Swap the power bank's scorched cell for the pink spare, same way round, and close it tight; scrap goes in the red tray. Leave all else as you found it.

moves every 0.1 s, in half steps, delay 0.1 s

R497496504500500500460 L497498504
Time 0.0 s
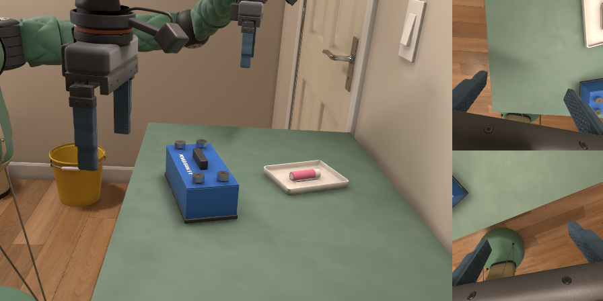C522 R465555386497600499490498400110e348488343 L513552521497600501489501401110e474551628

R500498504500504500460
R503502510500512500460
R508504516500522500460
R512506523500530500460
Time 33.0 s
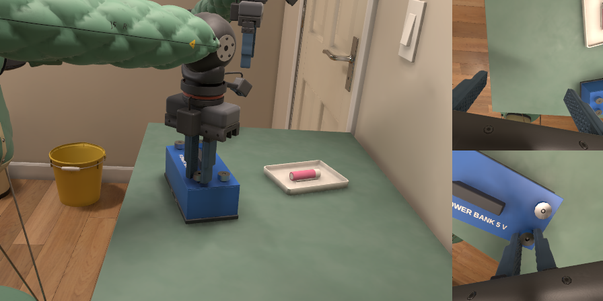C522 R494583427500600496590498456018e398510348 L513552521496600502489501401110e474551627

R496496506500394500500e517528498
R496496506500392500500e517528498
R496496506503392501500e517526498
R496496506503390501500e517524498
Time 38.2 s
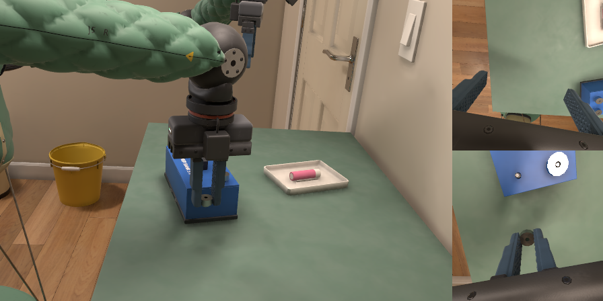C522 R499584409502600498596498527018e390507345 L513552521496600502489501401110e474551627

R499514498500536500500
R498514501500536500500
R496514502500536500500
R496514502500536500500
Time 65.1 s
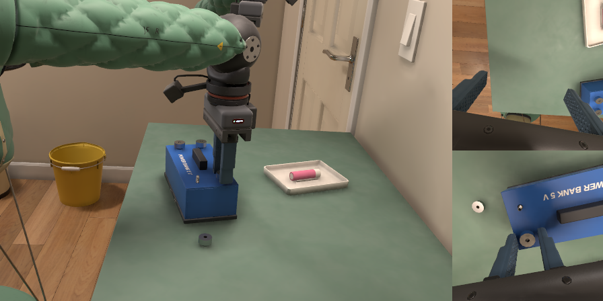C522 R504583434502600503469498595029e406512352 L513552521496600502489501401110e474551627

hold
hold
R499496503500518500500
R498496501500542500500
R498496501500570500500
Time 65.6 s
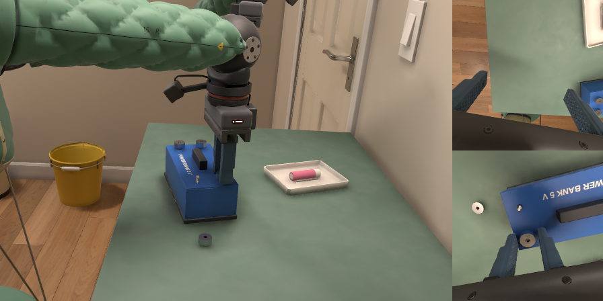C522 R505583434502600503475498597029e406512352 L513552521496600502489501401110e474551627

R499496503500592500500e513482516
R497496504498604501500e513480518
R497496504498608501500e512478519
R499496503500606500500e510478520
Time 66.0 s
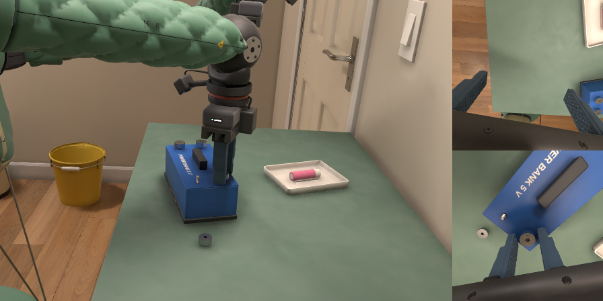C522 R505583433503600501537498593029e406507354 L513552521496600502489501401110e474550627

R498496501500608500500e508476521
R497494504500608500500e510474524
R497496504500608500500e511472526
R498496501500606500500e511472526
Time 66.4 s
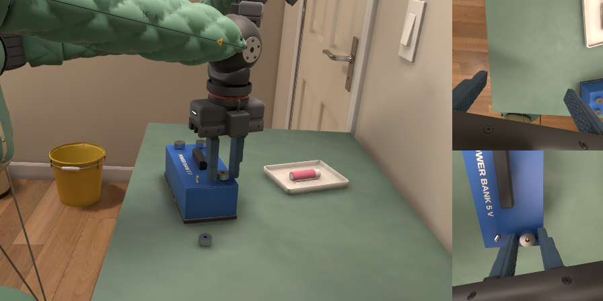C522 R505583432502600499593498538029e404501357 L513552521496600502489501401110e474551627

R498496501498608501500e512470528
R497496504498606501500
R496496502500606500500
R498496501500608500500
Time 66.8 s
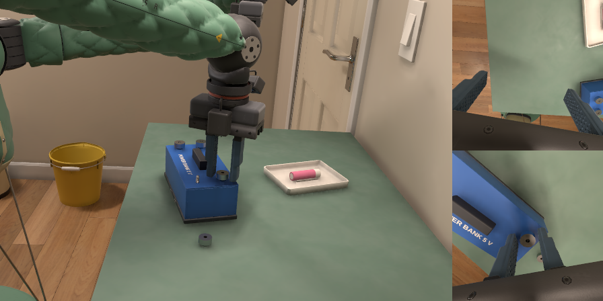C522 R504583431500600497591499459029e403493362 L513552521496600502489501401110e474551627

R498496501500608500500
R499496503500608500500
R499496503500608500500
R499496503498608501500
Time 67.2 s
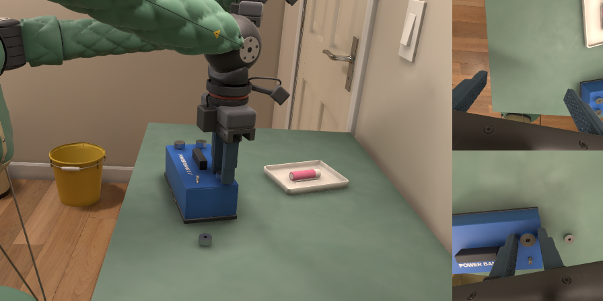C522 R502583431498600498534499406029e402484368 L513552521496600502489501401110e474551627

R496498502498606501500
R496496502499608498500e514480533
R498496501499606498500e515500512
R498496501500606500500e518510504
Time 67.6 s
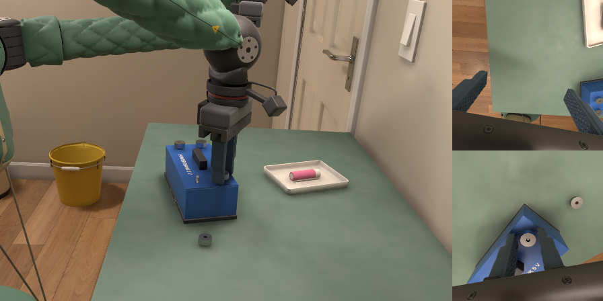C522 R501583433497600499455498411029e401475377 L513552522496600501489501401110e474551627

R498498501500608500500e518510504
R498498501500606500500e518510504
R498496501500608500500e517510503
R498496501500606500500e517510503
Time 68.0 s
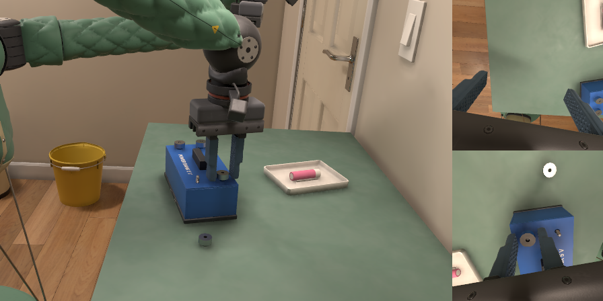C522 R501583434497600502404498471029e402474377 L513552521496600502489501401110e474551627

R498498501500604500500e517510503
R498498501500590500500e519520493
R498496501500566500500e520532481
R498496501499538498500e517528485
